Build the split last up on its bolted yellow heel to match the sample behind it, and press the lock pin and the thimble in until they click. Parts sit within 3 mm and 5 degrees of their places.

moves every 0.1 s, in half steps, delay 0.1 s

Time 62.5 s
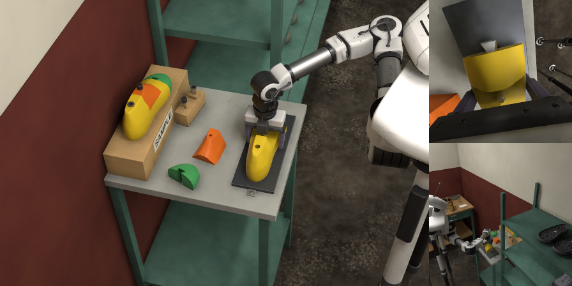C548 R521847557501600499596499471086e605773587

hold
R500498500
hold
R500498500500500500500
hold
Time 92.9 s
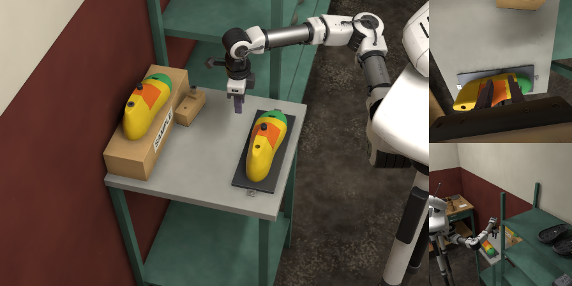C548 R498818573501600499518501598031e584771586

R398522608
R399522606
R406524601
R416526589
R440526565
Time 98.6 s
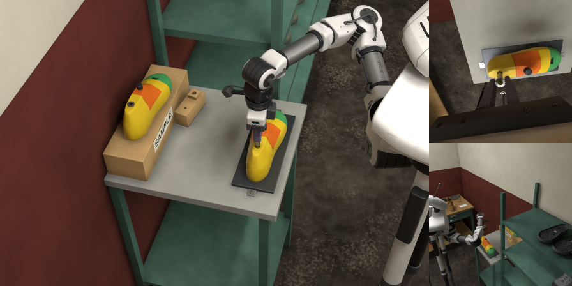C548 R515811533499600502518498598019e587762585

R500518500
R500520500
R500524500
R500526502
R500526500
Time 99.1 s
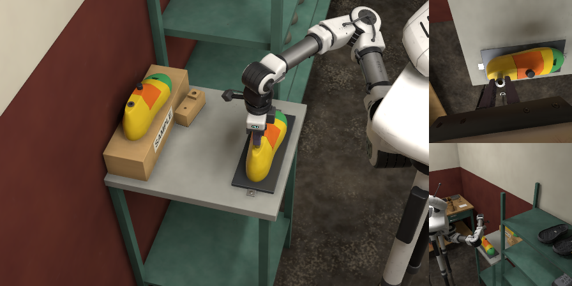C548 R514816533499600503518497598019e586765585

R502524500
R500520500
R500516500
hold
R500504500
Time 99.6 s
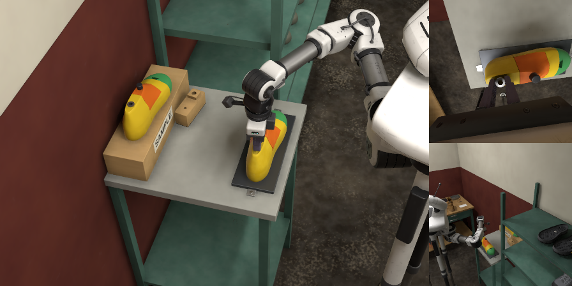C548 R514821533499600503518497598019e586766586

hold
hold
R500500500500500500516
hold
hold
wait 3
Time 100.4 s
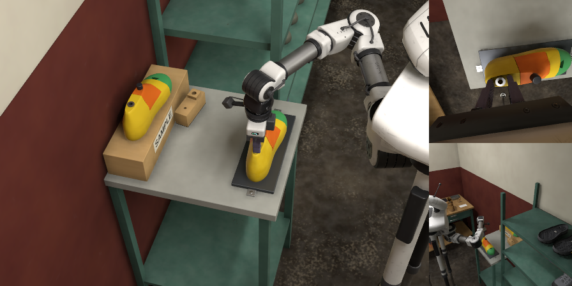C548 R514822533499600503518497598035e586767586

R500498500
R500492500
R500488500500500500471
hold
hold
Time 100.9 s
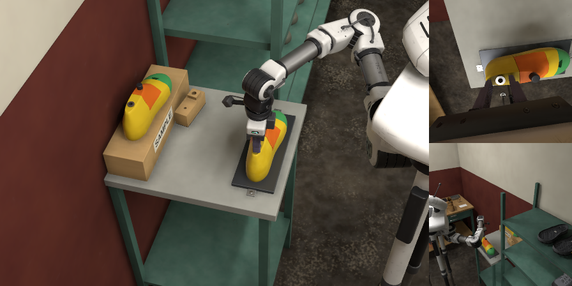C548 R514820533499600503518497598035e586766586

hold
hold
hold
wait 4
R500504500
R500506502
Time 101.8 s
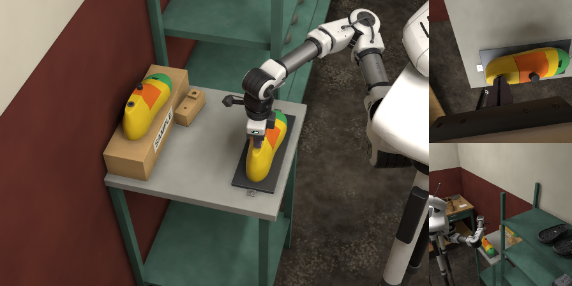C548 R514820533499600503518497598002e586766586

R500508500
R500510500
R500510500
hold
hold
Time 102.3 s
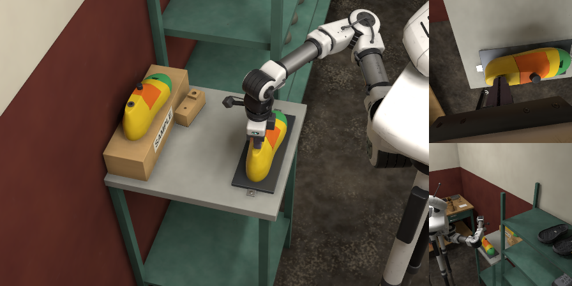C548 R514821533499600503518497598002e586766586

hold
R500500500
R500490500
R500466500
R500442500500500500540
R500420500500500500540
R500408500500500500540
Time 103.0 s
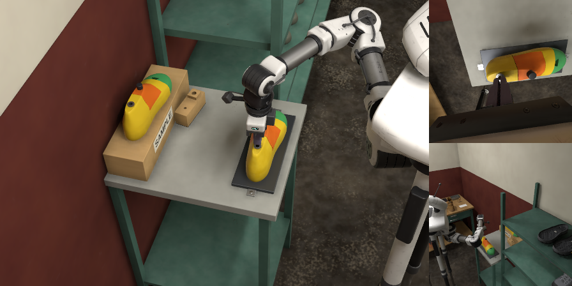C548 R514815533499600503518497598002e586763585

R500414498500500500540e498468489
R500432498500500500540
R498460500500500500540
R498480500500500500537
hold
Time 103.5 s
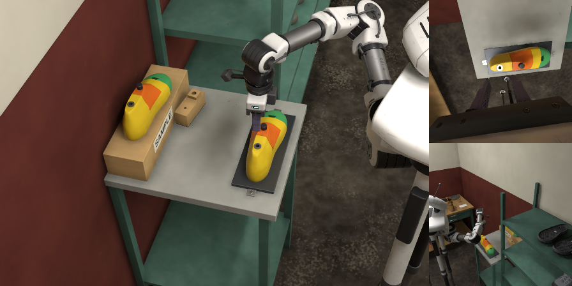C548 R514796533498600503518497598048e586756582

R500500500
hold
hold
hold
hold
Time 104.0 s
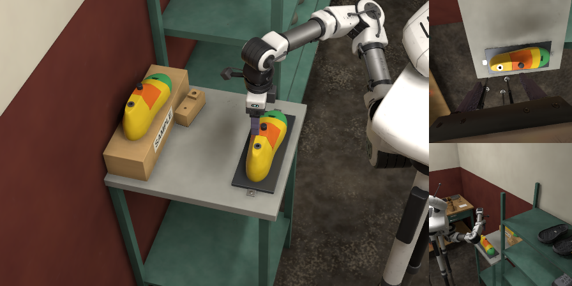C548 R514796533499600503518498598079e586756582

hold
hold
hold
hold
hold
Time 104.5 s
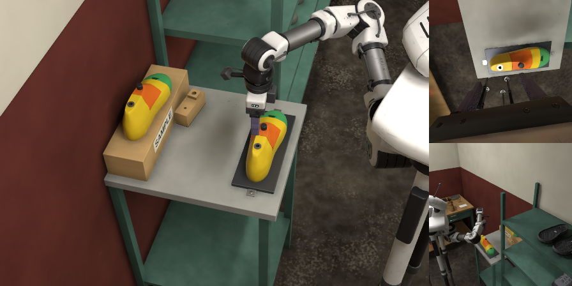C548 R514796533499600503518498598079e586756582

done
